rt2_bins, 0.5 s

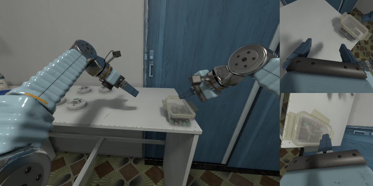R 482 -136 1028, 61 45 -66, 52 40 75, 0. L 508 96 1038, 46 -59 -67, -79 -61 0, 94. Camera 65 8 1198, 93 8 -37, 9 -100 0

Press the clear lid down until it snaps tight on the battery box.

0 131 134 113 126 132 127 254 128 128 128 128 128 128 0
